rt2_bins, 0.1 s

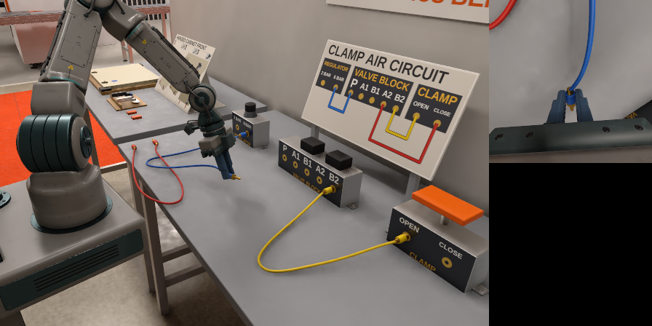R 480 0 60, 12 -29 -95, 92 40 -1, 14. Base. Camera -97 -787 599, 56 69 -46, 78 -63 -1

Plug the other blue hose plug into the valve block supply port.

0 137 128 130 129 129 142 255 128 128 128
